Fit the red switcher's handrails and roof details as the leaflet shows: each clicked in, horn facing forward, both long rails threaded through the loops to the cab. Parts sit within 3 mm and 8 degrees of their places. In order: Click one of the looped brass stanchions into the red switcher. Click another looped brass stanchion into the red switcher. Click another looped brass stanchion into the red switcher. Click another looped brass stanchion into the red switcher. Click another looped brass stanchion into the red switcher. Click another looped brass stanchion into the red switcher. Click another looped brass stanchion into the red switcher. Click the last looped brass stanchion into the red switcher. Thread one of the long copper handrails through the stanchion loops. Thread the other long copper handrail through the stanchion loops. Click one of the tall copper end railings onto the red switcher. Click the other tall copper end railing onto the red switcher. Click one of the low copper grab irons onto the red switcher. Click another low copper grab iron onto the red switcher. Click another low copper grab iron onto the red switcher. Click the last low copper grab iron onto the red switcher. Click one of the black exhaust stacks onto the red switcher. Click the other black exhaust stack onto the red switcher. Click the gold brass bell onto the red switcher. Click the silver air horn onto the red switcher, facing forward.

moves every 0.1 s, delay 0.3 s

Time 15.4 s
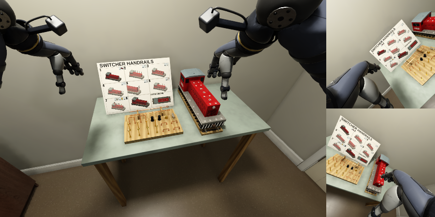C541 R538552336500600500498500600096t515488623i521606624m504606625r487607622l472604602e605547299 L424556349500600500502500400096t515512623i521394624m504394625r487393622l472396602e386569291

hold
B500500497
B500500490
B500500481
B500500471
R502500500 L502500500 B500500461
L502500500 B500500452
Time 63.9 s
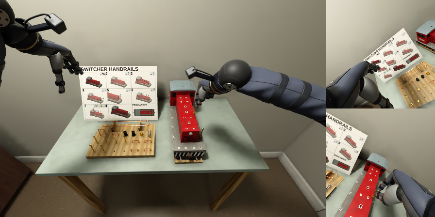C541 R535588358483598506509495600000t515539624i516552626m506544567r490542560l479541554e613556292 L424555349500600500502500400096t515512623i521394624m504394625r487393622l472396602e386568291

R505520502
R502520501
R500518500
R500515499
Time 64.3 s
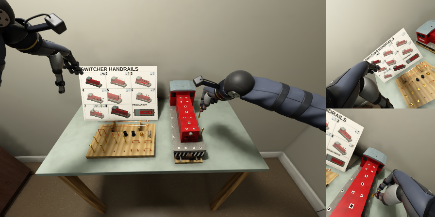C541 R541596360483598506509495599000t515539624i516552626m506544567r490542560l479541554e616560289 L424555349500600500502500400096t515512623i521394624m504394625r487393622l472396602e386568291

R500513499
R500511500
R500506500
hold
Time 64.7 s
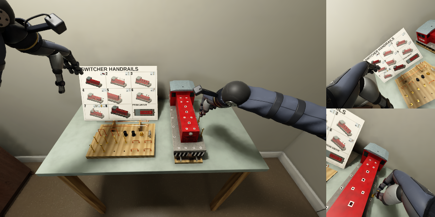C541 R541604360483598506509495599000t515539624i516552626m506544567r490542560l479541554e616563289 L424555349500600500502500400096t515512623i521394624m504394625r487393622l472396602e386568291

hold
hold
hold
hold
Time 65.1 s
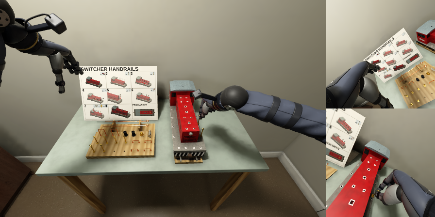C541 R541606360483598506509495599000t515539624i516552626m506544567r490542560l479541554e616564289 L424555349500600500502500400096t515512623i521394624m504394625r487393622l472396602e386568291

R499499500
hold
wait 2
R501501498
R502502496
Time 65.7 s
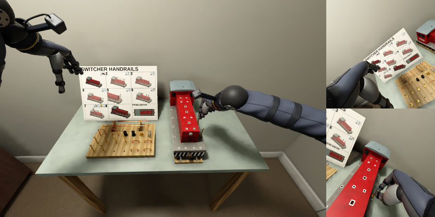C541 R541606360483598507509495599000t515539624i516552626m506544567r490542560l479541554e616564289 L424555349500600500502500400096t515512623i521394624m504394625r487393622l472396602e386568291

hold
R501501499
R500502499
R500503499
R500502500
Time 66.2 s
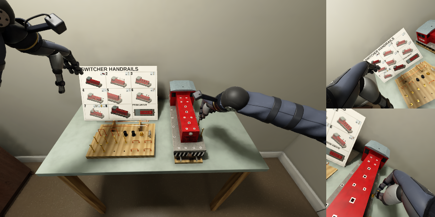C541 R541607359483598507509495599000t515539624i516552626m506544567r490542560l479541554e616564288 L424555349500600500502500400096t515512623i521394624m504394625r487393622l472396602e386568291

R500502500
R500503500
R500503500
hold
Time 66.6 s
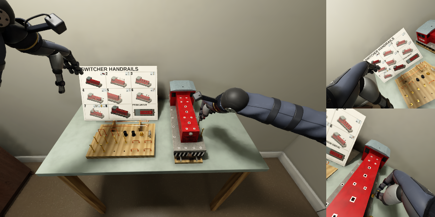C541 R541608359483598507509495599000t515539624i516552626m506544567r490542560l479541554e616564288 L424555349500600500502500400096t515512623i521394624m504394625r487393622l472396602e386568291

hold
hold
hold
hold
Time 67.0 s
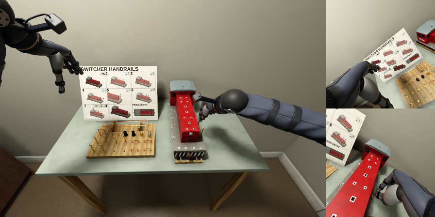C541 R541609359483598506509495599000t515539624i516552626m506544567r490542560l479541554e616565288 L424555349500600500502500400096t515512623i521394624m504394625r487393622l472396602e386568291

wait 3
R500501500
R500502500
R499503500
R499503500
R500502500
R500502500
R500502500
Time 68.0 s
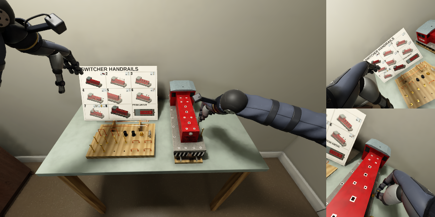C541 R541610359483598506509495599000t515539624i516552626m506544567r490542560l479541554e616565288 L424555349500600500502500400096t515512623i521394624m504394625r487393622l472396602e386568291

R500502500
R500502500
hold
R500499500t500505499i501496499
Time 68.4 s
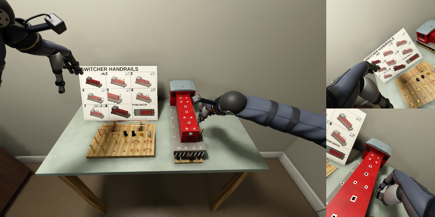C541 R541610359483598507509495599000t515539624i516552626m506544567r490542560l479541554e616566288 L424555349500600500502500400096t515512623i521394624m504394625r487393622l472396602e386568291

R500497500i501495499
R500496500l500500501
R500496500m500500501r500500501
hold
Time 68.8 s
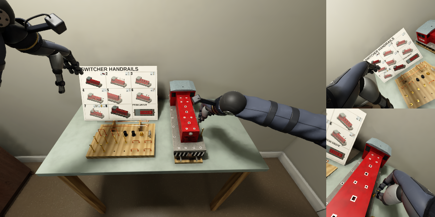C541 R541610359483598506509495599000t515539624i517553626m506544567r490542560l479541554e616565288 L424555349500600500502500400096t515512623i521394624m504394625r487393622l472396602e386568291

R500498500
hold
hold
R500499500t500502499i500498499
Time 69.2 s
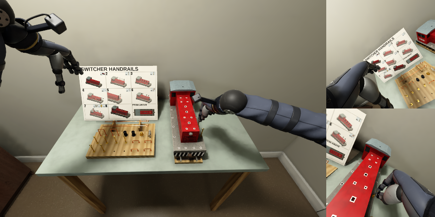C541 R541610359483598507509495599000t515538625i517551625m506544568r490542561l478541555e616565288 L424555349500600500502500400096t515512623i521394624m504394625r487393622l472396602e386568291

R500500499t500501500i500501500
Rt500499500i500502501
R500499499t500498500i499504501
R500496499t500496499i499505500
R500491500t500492500i499509500m500500502r500499501l500500501
R500485500t500495500i499508499m500500504r500499503l500500502
R500482500m500499503r500498503
R500487500m500500503r500499503l500500502
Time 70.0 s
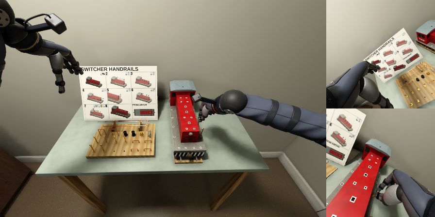C541 R541608359483598507509495599000t515536624i516555626m506544568r490542561l478541555e616564288 L424555349500600500502500400096t515512623i521394624m504394625r487393622l472396602e386568291

Rm500500502
Rm500500502r500500502l501499503
hold
hold
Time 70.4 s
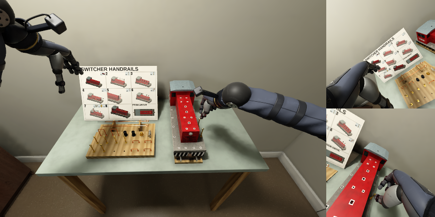C541 R541602360483598507509495599006t515532625i515562625m506543572r490540564l478541557e616562289 L424555349500600500502500400096t515512623i521394624m504394625r487393622l472396602e386568291

hold
R498495498
R495490498
R493486498
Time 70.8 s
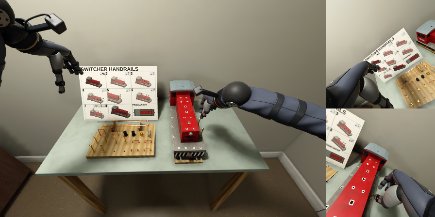C541 R541603360483598507509495599006t515532625i515562625m506543574r491540566l479540560e616562289 L424555349500600500502500400096t515512623i521394624m504394625r487393622l472396602e386568291

R491485497
R487487496
R483490496
R477493496e486494514
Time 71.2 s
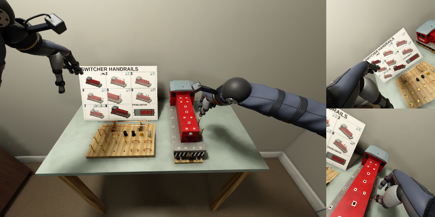C541 R538597358483598507509495599006t515532625i515562625m506543574r491540566l479540560e615560290 L424555349500600500502500400096t515512623i521394624m504394625r487393622l472396602e386568291

R473496496
R470498495
R469498495
R467497495
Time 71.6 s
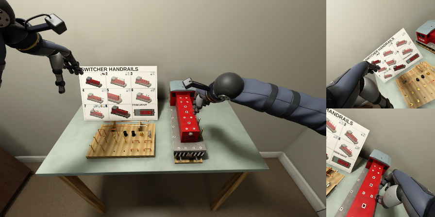C541 R527594356483598506509495599006t515532625i515562625m506543574r491540566l479540560e609559296 L424555349500600500502500400096t515512623i521394624m504394625r487393622l472396602e386568291

R465496494
R464497494
R463500494
R463506494
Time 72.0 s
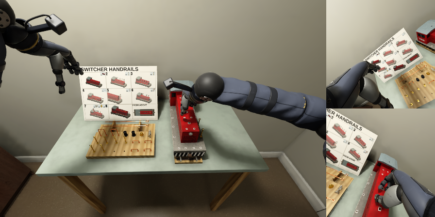C541 R513593354483598507509495599006t515532625i515562625m506543574r491540566l479540560e598558304 L424555349500600500502500400096t515512623i521394624m504394625r487393622l472396602e386568291

R464511495
R464514496
R463514496
R463514496
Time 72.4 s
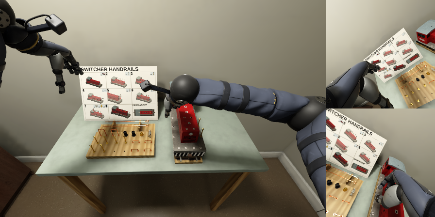C541 R497596352483598506509495599006t515532625i515562625m506543574r491540566l479540560e585559311 L424555349500600500502500400096t515512623i521394624m504394625r487393622l472396602e386568291

R463513496
R464513495
R465513495
R466512496
